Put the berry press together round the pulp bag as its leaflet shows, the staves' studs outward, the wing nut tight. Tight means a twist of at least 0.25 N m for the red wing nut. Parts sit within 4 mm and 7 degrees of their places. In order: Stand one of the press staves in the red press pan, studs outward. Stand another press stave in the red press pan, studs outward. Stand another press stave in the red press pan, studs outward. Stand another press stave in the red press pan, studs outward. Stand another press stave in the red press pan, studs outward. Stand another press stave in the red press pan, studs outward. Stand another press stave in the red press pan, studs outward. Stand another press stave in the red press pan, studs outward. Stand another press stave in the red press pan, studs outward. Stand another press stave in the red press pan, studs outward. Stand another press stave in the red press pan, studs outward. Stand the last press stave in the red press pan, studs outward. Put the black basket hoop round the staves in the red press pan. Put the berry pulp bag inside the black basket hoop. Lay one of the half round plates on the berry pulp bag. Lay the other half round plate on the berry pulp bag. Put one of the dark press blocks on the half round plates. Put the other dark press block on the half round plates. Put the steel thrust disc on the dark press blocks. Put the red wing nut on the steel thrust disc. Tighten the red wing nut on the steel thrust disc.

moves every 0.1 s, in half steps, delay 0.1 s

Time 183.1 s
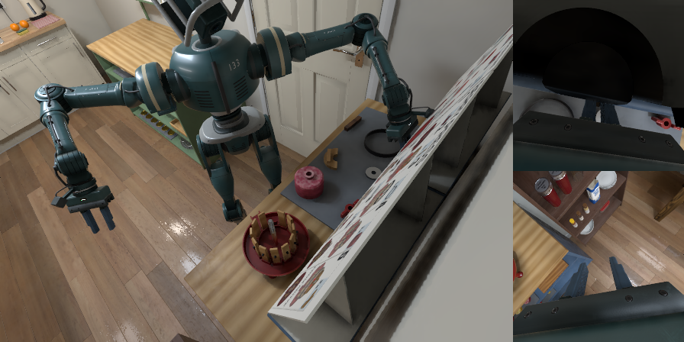C550 R357663342507587451401500486040e316603433 L602684406530591470430500429009e577613495

L461438510500512500500
L445444500500522500500
L436460489501530501500
L433476478500534500500
L433488472500536500500
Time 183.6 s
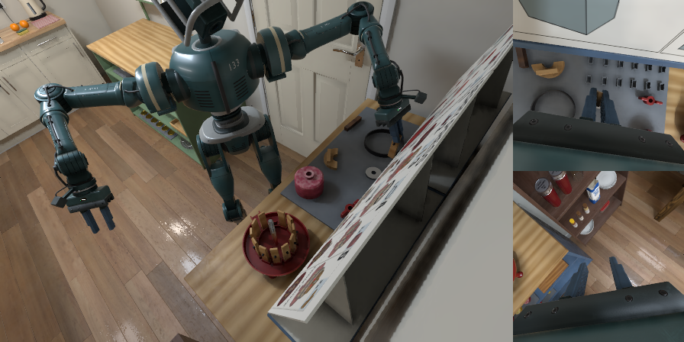C550 R357663342507587451401500486040e316603433 L589670406524591466419500442009e576608499

L434492471500538500500
L437492471500538500500
L437494471500536500500
L434494471500536500500
L433494472501538501500
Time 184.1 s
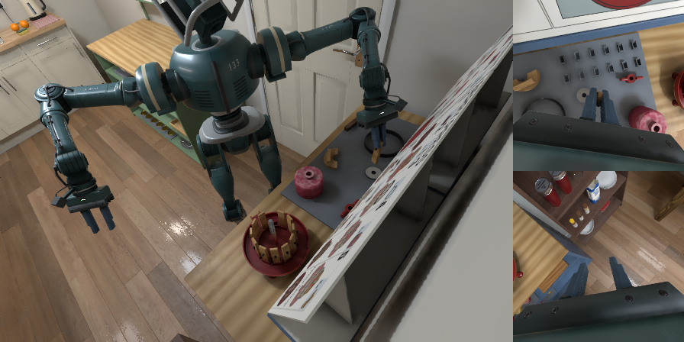C550 R357663342507587451401500486040e316603433 L572668398512591460404501472009e577614494

L434494471500538503500
L437494471499538501500
L438494472500536500500
L436492472500536500500
L434492474500536500500
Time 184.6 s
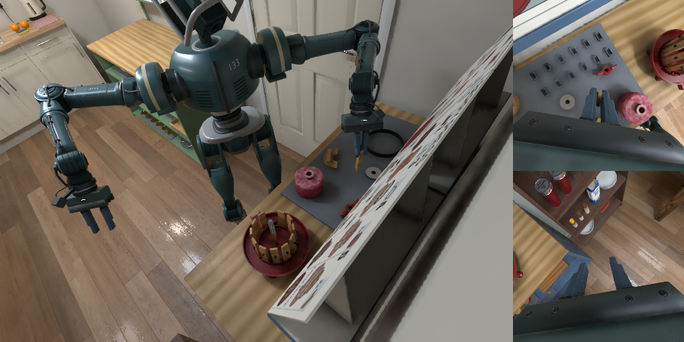C550 R357663342507587451401500486040e316603433 L555666391498591458400500506009e579623484

L434494474500538500500
L437494473500538500500
L437492473500538500500
L434492474500536500500
L434492474500536500500
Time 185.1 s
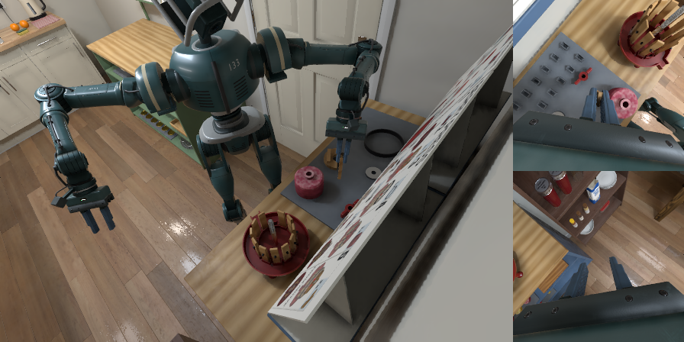C550 R357663342507587451401500486040e316603433 L538664384484591462408500540009e578632470

L434494474500536500500
L436494475499536501500
L436494475499536501500
L433496475500538500500
L430496475500538500500e474510431
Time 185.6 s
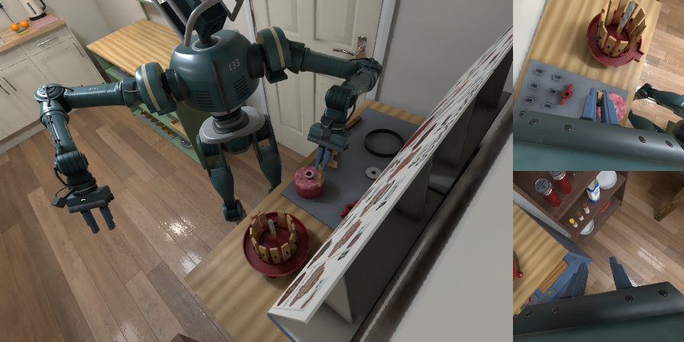C550 R357663342507587451401500486040e316603433 L521662377472591469426500567009e573639453

L427496475500536500500
L427496478500536500500
L424498481500536500500
L424498481500536500500
L424500478500536500500
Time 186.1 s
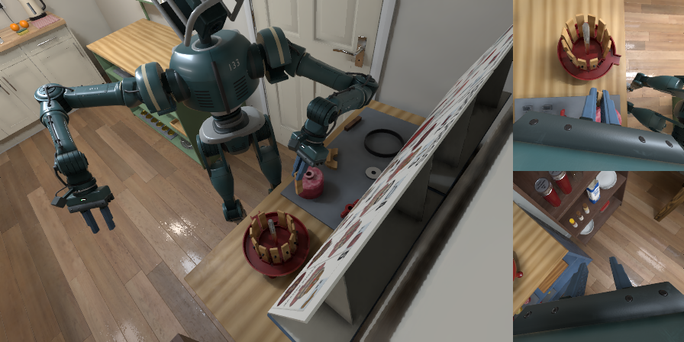C550 R357663342507587451401500486040e316603433 L501662372463591481453500588009e564641435

L426502477499538501500
L430506475499538501500
L438518472500534500500
L448534468500532500500
L469548465499526499500
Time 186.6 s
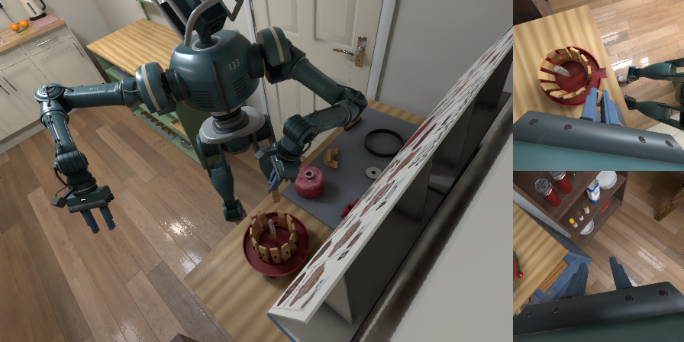C550 R357663342507587451401500486040e316603433 L485663366459591493482500598009e553642422

L488556469497516500500
L498554479499510501500
L503550489
L503540494500502500500
L501530499
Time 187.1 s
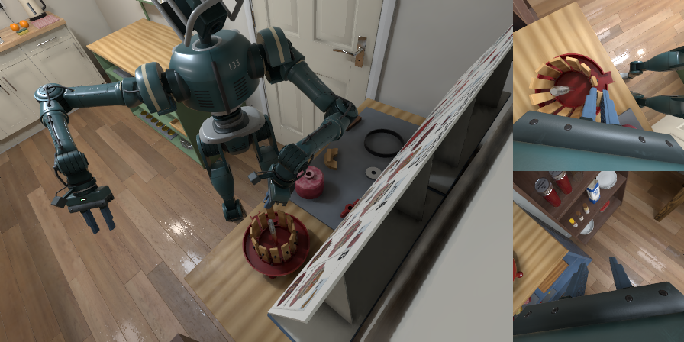C550 R357663342507587451401500486040e316603433 L481678359458591499497500600009e546647419

L500524500
L500520500
hold
L501504501
hold
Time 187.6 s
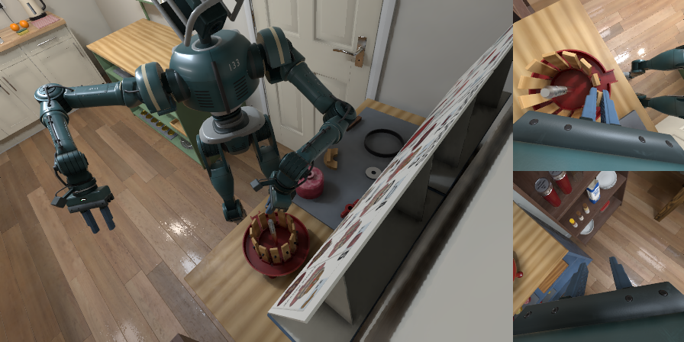C550 R357663342507587451401500486040e316603433 L481683359458591499497500600009e546649420

hold
hold
L501502499
L500506497
L500508497
L500508500
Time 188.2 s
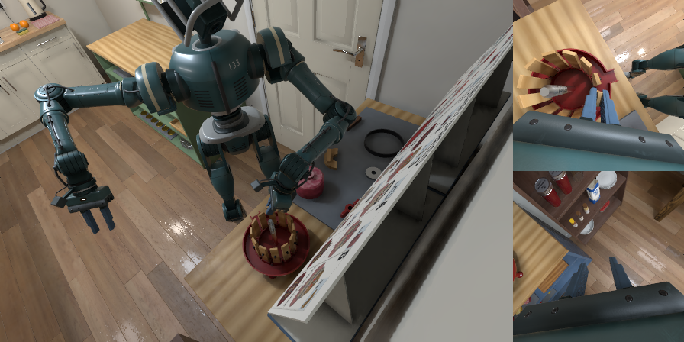C550 R357663342507587451401500486040e316603433 L481684359458591499497500600009e546649420

L500510500
L500510500
L500510500
L500508500
L500508500
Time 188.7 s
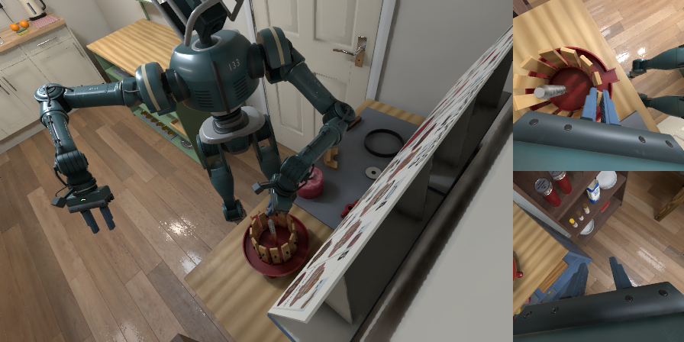C550 R357663342507587451401500486040e316603433 L481686359458591499497500600009e545650421

L500508500
L500508500
L500506500
L500506500
hold
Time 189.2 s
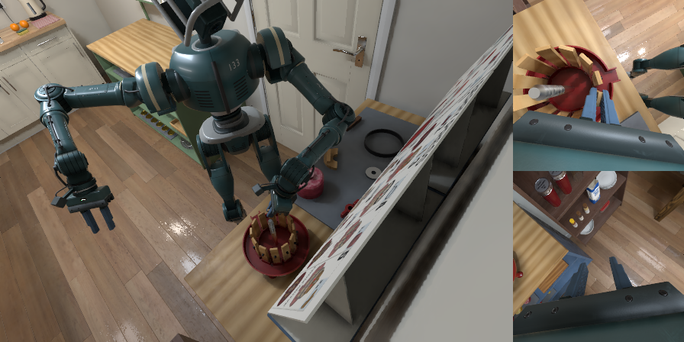C550 R357663342507587451401500486040e316603433 L481688359458591499497500600009e545651421

L500504500
hold
L500504500
hold
L500500500
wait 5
L500500500500500500514
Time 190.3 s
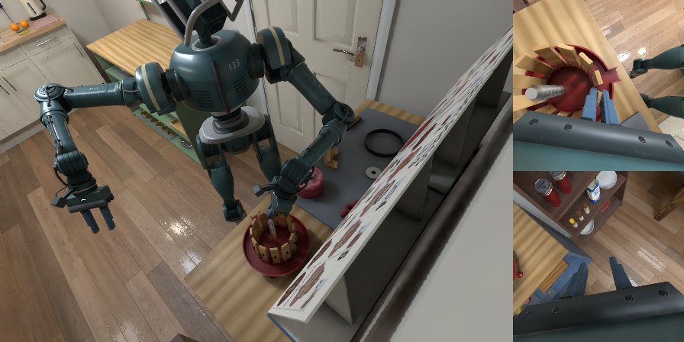C550 R357663342507587451401500486040e316603433 L481689359458591499497500600009e545651421

L500500500500500500510
hold
hold
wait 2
L500492500
L500484500
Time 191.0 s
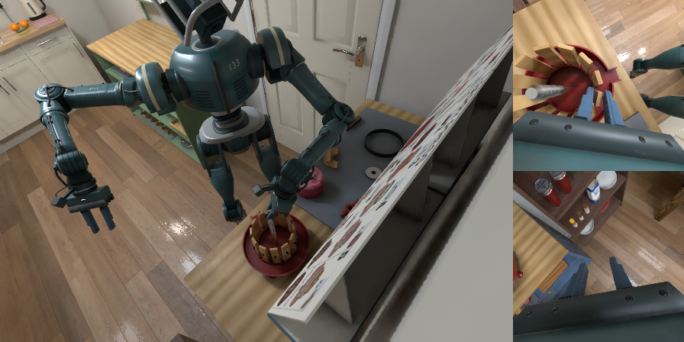C550 R357663342507587451401500486040e316603433 L481688359458591499497500600019e545651421

L500472500
L500464500
L501458501
L509460505501496499504
L525466518500488497500
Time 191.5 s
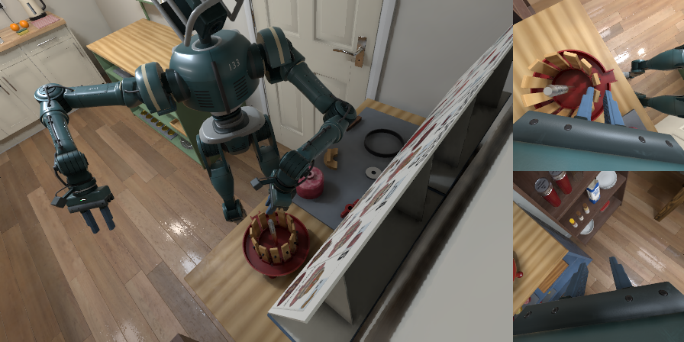C550 R357663342507587451401500486040e316603433 L481679359458591498496500600023e546647420

L543474533500482494500
L559480548501474493500
L571478553501470493500
L579480559503466491500
L582482561504466493505
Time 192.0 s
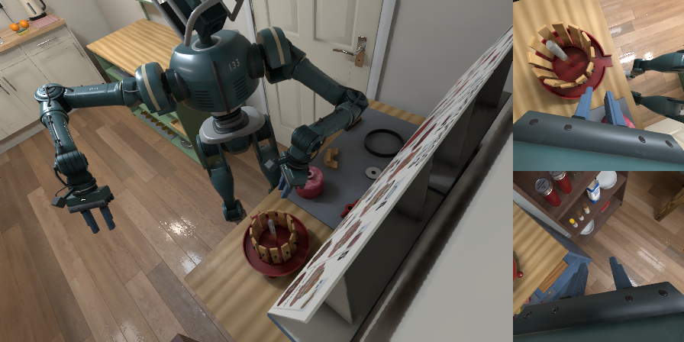C550 R357663342507587451401500486040e316603433 L497673371466593489472501596023e560645433

L581486563504466493500
L581490563505464491500
L580496564505464491500
L581502566507466493500
L583510567507466493500
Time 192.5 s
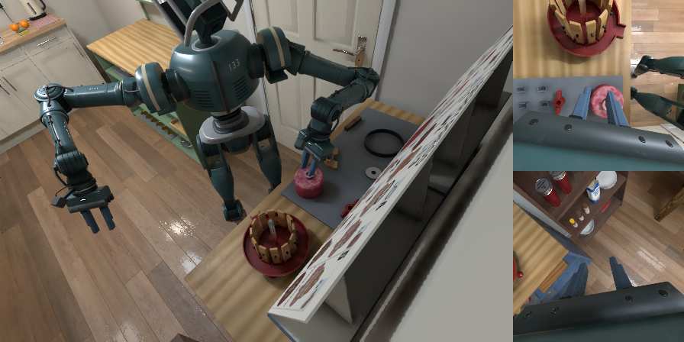C550 R357663342507587451401500486040e316603433 L519671388477596484443500582028e574639456

L583518567508466491500
L580526570508468491503
L578526571507468493500
L577528573508468494495
L577528573508468494500
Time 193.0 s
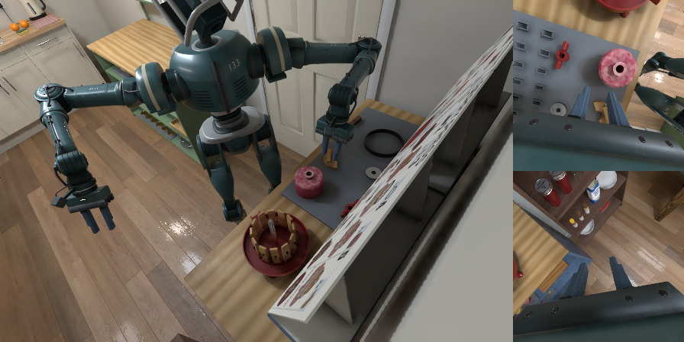C550 R357663342507587451401500486040e316603433 L540677406488598484421500561029e579626482

L577528573508468494500
L576526571510468495500
L576524571510466495500
L576524571510466495500e477438553
L574526573510468495500
